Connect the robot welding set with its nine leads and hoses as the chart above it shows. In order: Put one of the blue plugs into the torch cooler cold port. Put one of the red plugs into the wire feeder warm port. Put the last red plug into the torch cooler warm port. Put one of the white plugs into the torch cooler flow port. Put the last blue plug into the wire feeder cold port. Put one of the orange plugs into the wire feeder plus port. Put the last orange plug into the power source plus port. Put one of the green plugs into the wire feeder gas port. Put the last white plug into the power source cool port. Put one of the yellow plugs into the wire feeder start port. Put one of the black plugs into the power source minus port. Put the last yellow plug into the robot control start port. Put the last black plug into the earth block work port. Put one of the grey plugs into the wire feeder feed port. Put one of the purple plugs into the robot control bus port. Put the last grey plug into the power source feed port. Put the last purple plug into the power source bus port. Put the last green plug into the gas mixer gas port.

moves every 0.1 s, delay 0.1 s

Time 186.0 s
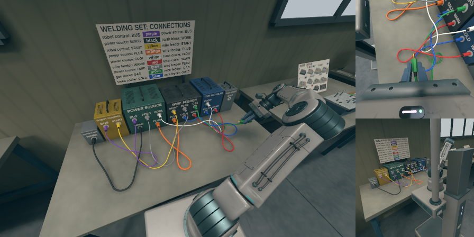C543 R594634388440580497489496599015e589562314

R504503528503519498500
R504502528503519498500
R504502529503520498500
R504503529502520497500
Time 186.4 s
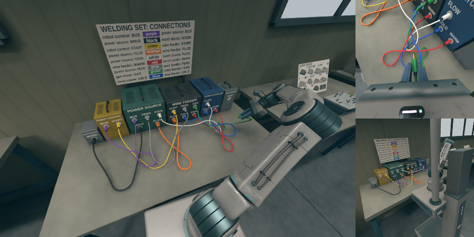C543 R596635400444581515517493598015e589563316

R503504528502519497500
R503504528502519497500
R504504528502520497500
R504503528501520497500
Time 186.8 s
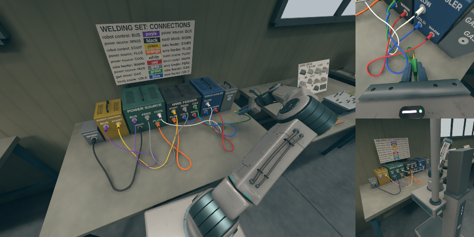C543 R597637411454583532543490590015e586562317

R504503528501519497500
R505503528501519496500
R505503527501520496500
R504503527501520497500
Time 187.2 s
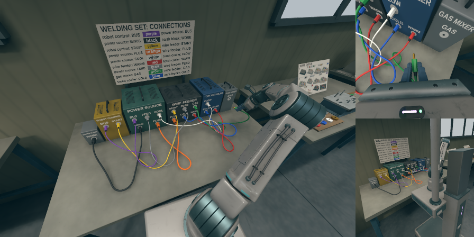C543 R599638423468584543566487574015e582560321

R505504527500519497500
R505505526500519496500
R505505526500519496500
R504504525500519497500
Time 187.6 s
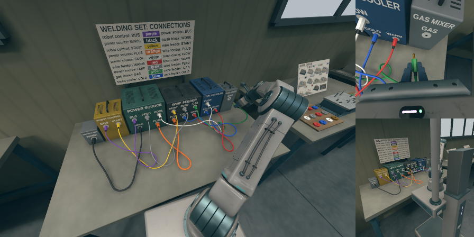C543 R601640434485585550583483553015e576560328

R504505524499517497500
R501504521499513498500
R499501517500508498500
R499500510
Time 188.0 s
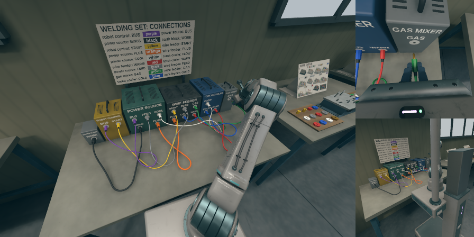C543 R602641444500586551592481534015e567564338

hold
hold
hold
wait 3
R498500506500501500500
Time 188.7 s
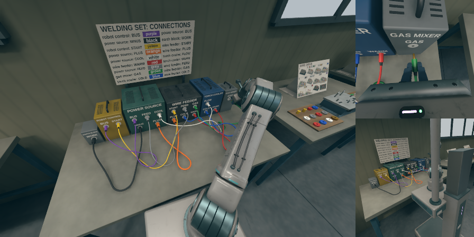C543 R602641445500586551592480533015e567564339

R496500512
R495501514500501500500
R496500512
R496499511
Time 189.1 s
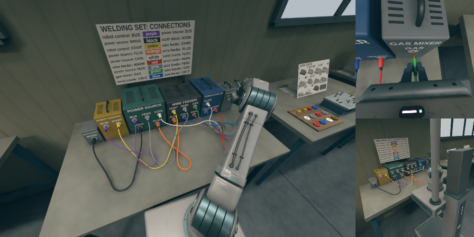C543 R601642449501586551593480532015e566567341

R496500511
R496500512
R496500513
R496500513
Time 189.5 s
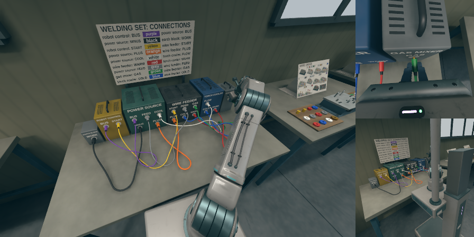C543 R599641453501587550593481532015e565570345

R496500515
R497500513
R497500512
hold
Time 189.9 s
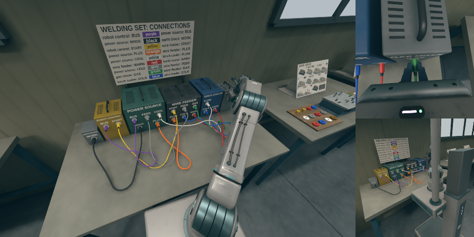C542 R598641455500587549593481533015e564573348

hold
R499500506
R501500501
R501500500
R500500500
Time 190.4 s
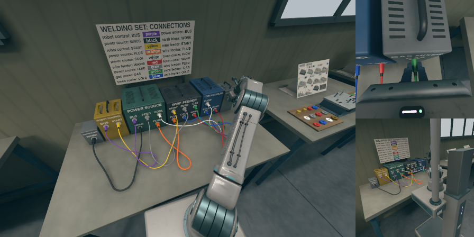C543 R599641454501587550593480532015e564572346

R500500500
hold
R501500500
R501500499
R502500498
hold
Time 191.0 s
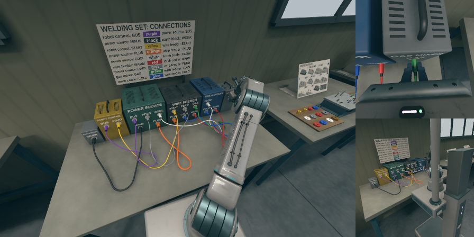C543 R599641454501586551593480532015e564571345

hold
R500500500 B500500500
hold
hold
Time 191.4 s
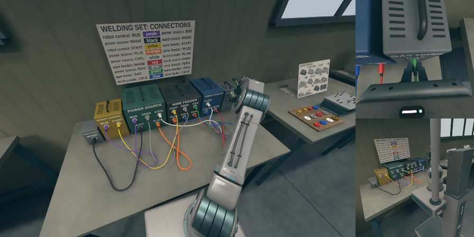C543 R599641454501586551593480532015e565571345

hold
R500500499500500500514
hold
hold
R500499500
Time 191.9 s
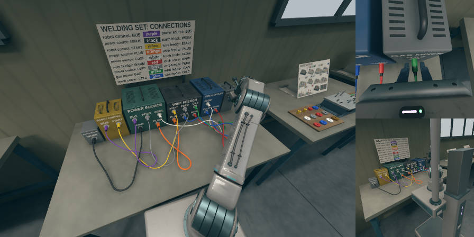C543 R599642454501586551593480532029e564571345

R500496498
R500487492
R500476483500500501540
R497468473499500503540
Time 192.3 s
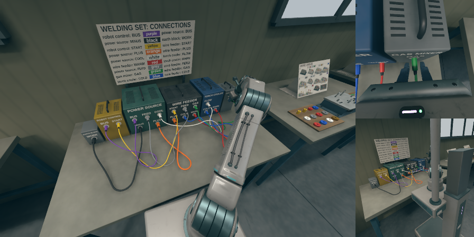C543 R599640452501586551593480532029e564569343

R495467466499500505540
R493467462499500506519
R494467460498500507500
R493467460498500507500
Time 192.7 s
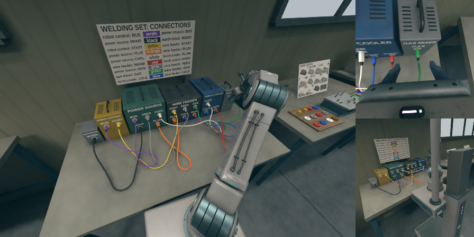C543 R597625437495586550594487532080e564552328

R493468461498500507500
R493469463499499506500
R494473468499499506500
R495481476499500505500
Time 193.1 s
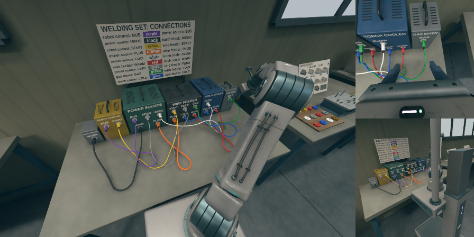C543 R595613423488586549595495532080e562543318

R497488485499500503500
hold
hold
hold
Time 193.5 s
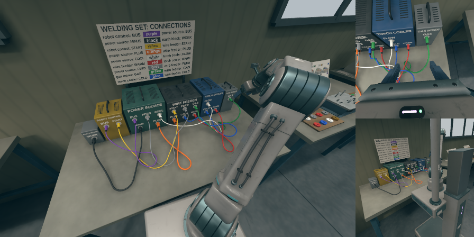C543 R594607416484586548595500532080e560539313

R500500500
hold
hold
hold
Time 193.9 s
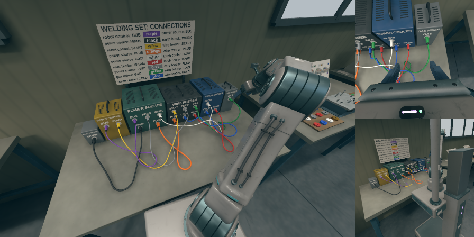C543 R593607416484586548595500532080e560539313

hold
hold
hold
hold
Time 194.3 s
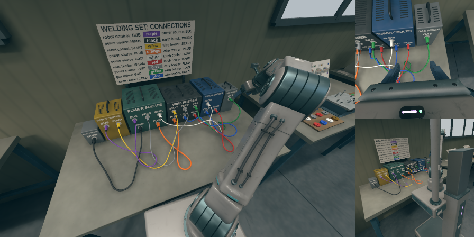C543 R593607416484586548595500532080e560539313

done
